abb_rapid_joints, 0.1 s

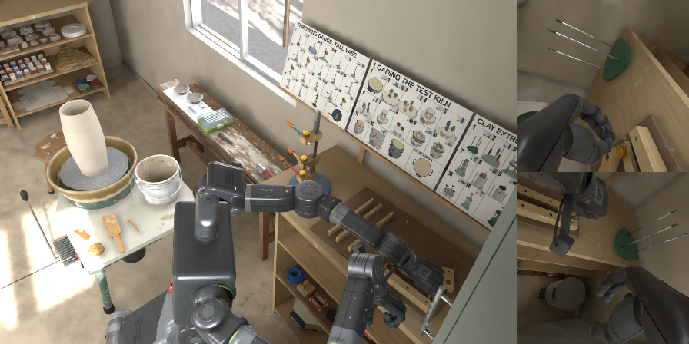R joints 111 49 -79 106 77 -104 52, 486 -249 197, -20 -19 -96, 98 -7 -19, 36, tips 14 21 124, 24 72 125, 6 72 125, -10 40 66, -21 39 59. L joints 99 -6 -89 47 58 -49 8, 706 -118 112, 44 19 -88, -63 76 -15, 7, tips 15 -36 124, 24 -58 125, 6 -57 125, -10 -41 58, -21 -40 52. Torso joints 220. Base. Camera 89 -843 1315, 8 74 -67, 99 -11 0
T_ROB_R: MoveAbsJ [111.4,48.8,-78.7,106.0,77.5,-104.2,52.0], vmax, fine, tool0;
T_ROB_R: g_MoveTo 36.0;
T_ROB_R: Set_thumb [14.4,21.1,124.3];
T_ROB_R: Set_index [23.8,72.3,125.3];
T_ROB_R: Set_middle [6.0,71.9,124.7];
T_ROB_R: Set_ring [-9.6,40.1,65.9];
T_ROB_R: Set_little [-21.2,39.5,59.2];
T_ROB_L: MoveAbsJ [99.4,-6.4,-89.1,47.2,58.5,-49.1,8.4], vmax, fine, tool0;
T_ROB_L: g_MoveTo 6.5;
T_ROB_L: Set_thumb [15.3,-36.1,123.9];
T_ROB_L: Set_index [23.8,-57.6,125.2];
T_ROB_L: Set_middle [5.9,-57.5,125.1];
T_ROB_L: Set_ring [-9.5,-40.6,57.5];
T_ROB_L: Set_little [-21.3,-40.1,52.1];
Set_torso [219.9];
Set_base [0.0,0.0,0.0];

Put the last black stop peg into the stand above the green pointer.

T_ROB_R: MoveAbsJ [111.4,48.7,-78.7,106.0,77.5,-104.2,52.0], vmax, fine, tool0;
T_ROB_R: g_MoveTo 36.4;
T_ROB_R: Set_thumb [14.5,21.2,124.3];
T_ROB_R: Set_index [23.8,72.2,125.3];
T_ROB_R: Set_middle [6.0,71.7,124.7];
T_ROB_R: Set_ring [-10.4,40.0,65.6];
T_ROB_R: Set_little [-21.8,39.5,58.4];
T_ROB_L: MoveAbsJ [100.1,-3.1,-85.6,50.0,63.6,-53.2,8.3], vmax, fine, tool0;
T_ROB_L: g_MoveTo 0.0;
T_ROB_L: Set_thumb [16.0,-47.2,119.9];
T_ROB_L: Set_index [22.7,-52.3,123.4];
T_ROB_L: Set_middle [5.4,-52.9,122.8];
T_ROB_L: Set_ring [-10.5,-41.5,56.6];
T_ROB_L: Set_little [-21.1,-40.6,51.5];
Set_base [0.1,0.1,0.0];
